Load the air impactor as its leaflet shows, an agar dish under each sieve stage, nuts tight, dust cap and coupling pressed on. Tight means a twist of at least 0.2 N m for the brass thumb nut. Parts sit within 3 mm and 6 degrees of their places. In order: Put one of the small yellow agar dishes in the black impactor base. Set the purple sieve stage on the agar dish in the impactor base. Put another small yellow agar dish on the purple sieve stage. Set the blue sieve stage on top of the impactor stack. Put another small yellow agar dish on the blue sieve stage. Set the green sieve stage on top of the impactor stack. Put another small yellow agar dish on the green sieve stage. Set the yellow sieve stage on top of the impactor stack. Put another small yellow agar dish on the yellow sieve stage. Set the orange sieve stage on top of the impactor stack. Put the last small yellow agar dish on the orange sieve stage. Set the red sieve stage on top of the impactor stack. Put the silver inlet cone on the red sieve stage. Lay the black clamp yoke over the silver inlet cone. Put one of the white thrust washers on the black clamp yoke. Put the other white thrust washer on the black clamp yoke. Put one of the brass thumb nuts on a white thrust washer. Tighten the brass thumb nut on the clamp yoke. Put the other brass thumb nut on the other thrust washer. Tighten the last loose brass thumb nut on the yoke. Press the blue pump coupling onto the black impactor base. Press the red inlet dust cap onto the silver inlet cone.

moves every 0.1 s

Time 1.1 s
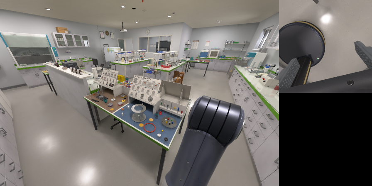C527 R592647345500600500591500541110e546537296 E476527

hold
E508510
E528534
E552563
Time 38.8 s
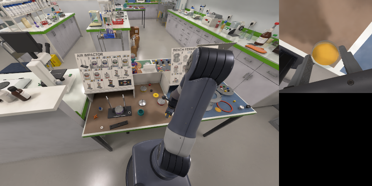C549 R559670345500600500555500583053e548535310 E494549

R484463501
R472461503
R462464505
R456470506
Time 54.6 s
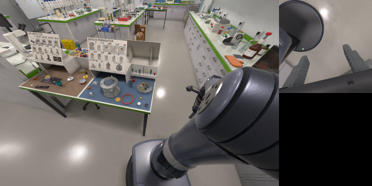C549 R580624322500600500555500583068e534523266 E494549

B502446572
B502443575
B503440579
B503439581
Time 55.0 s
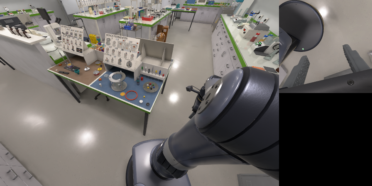C549 R580624322500600500555500583068e531523265 E494549

B503438582
B504437584
B504437584
B503437584
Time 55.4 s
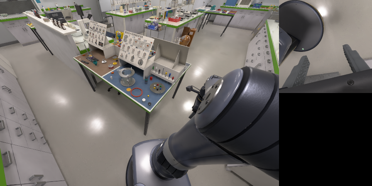C549 R580624322500600500555500583068e534523266 E494549

B503436584
B503437583
B503438582
B503440580
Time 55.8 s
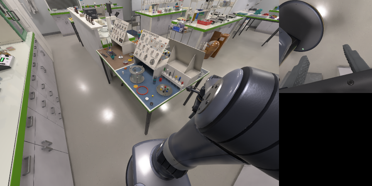C549 R580624322500600500555500583068e534523266 E494549

B503442576
B503444575
B503448570
B502450567
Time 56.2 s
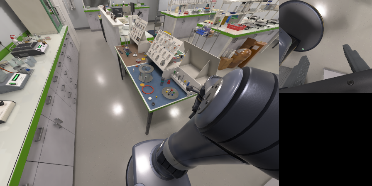C549 R580624322500600500555500583068e531523265 E494549

B501453562
B501457556
B501461551
B501465547
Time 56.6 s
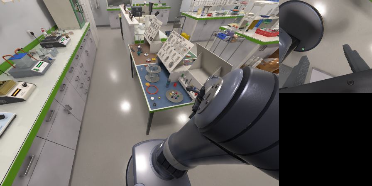C549 R580624322500600500555500583068e532523265 E494549

B500470539
B500475533
B500479528
B500485521
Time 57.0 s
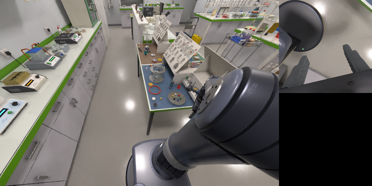C549 R580624322500600500555500583068e533523265 E494549

B500490514
B500495507
B500497502
B500495499
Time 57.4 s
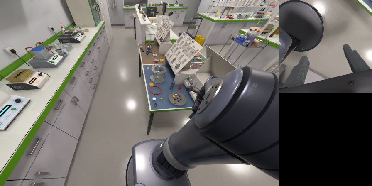C549 R580624322500600500555500583068e534523265 E494549

B500491499
B500486500
B500481500
B500477500
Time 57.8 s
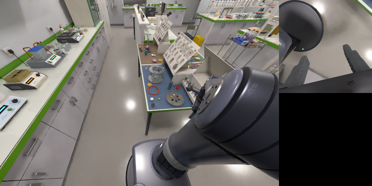C549 R580624322500600500555500583068e533523265 E494549

B500473500
B500468500
B500463500
B500459500
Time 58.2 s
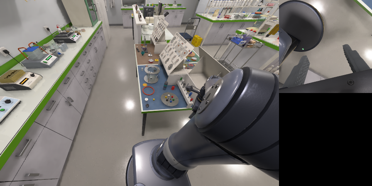C549 R580624322500600500555500583068e532523265 E494549

B500456501
B500452501
B500449500
B500445500
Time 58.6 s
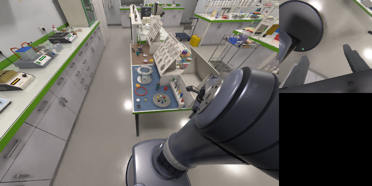C549 R580624322500600500555500583068e531523265 E494549

B500442500
B500439500
B500437500
B500435501
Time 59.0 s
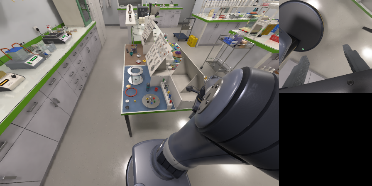C549 R580624322500600500555500583068e534523265 E494549

B500432501
B500430500
B500428500
B500427500
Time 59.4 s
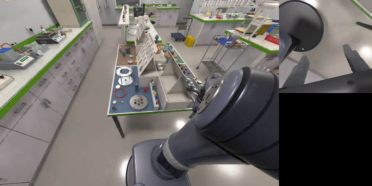C549 R580624322500600500555500583068e530523265 E494549

B500425501
B500425501
B500426500
B500426500
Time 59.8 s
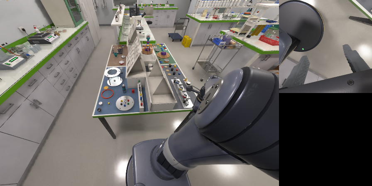C549 R580624322500600500555500583068e534523265 E494549

B500426500
B500425501
B500427501
B500427500
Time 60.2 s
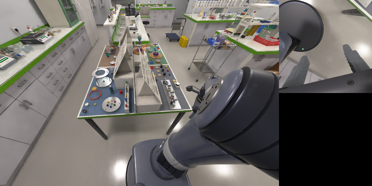C549 R580624322500600500555500583068e530523265 E494549

B500428500
B500430500
B500431501
B500435501
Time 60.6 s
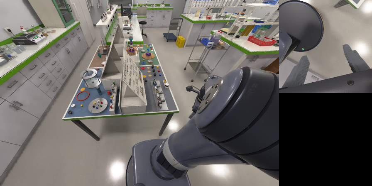C549 R580624322500600500555500584068e530523265 E494549

B500436500
B500439500
B500443500
B500446500
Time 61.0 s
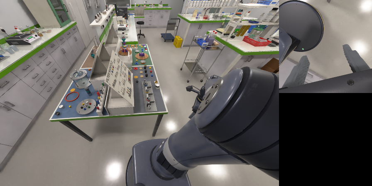C549 R580624322500600500555500583068e531523265 E494549

B500448500
B501453501
B501456501
B500461500
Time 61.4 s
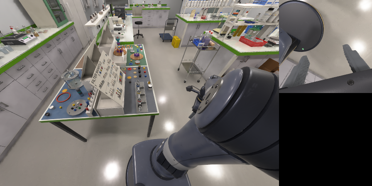C549 R580624322500600500555500583068e531523265 E494549

B499464500
B500468500
B500472500
B500477500
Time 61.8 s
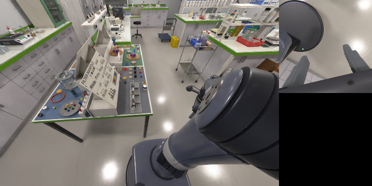C549 R580624322500600500555500583068e532523265 E494549

B500482500
B500487500
B500491500
hold
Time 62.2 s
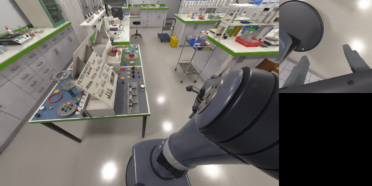C549 R580624322500600500555500583068e533523265 E494549

B500497502
B500494507
B500489514
B501484522
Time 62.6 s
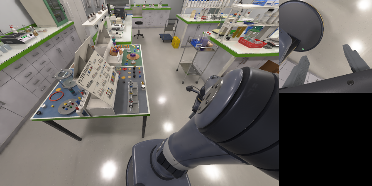C549 R580624322500600500555500583068e533523265 E494549

B501479528
B502473534
B502468541
B502464547
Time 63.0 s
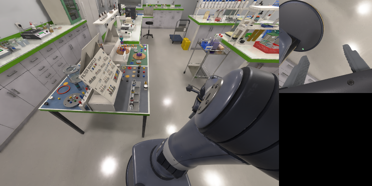C549 R580624322500600500555500583068e532523265 E494549

B503460553
B503457556
B504453562
B504449567
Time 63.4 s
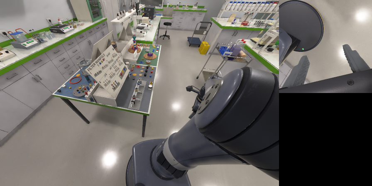C549 R580624322500600500555500583068e532523265 E494549

R501500501 B505445571
B505442575
B506440578
B506439580
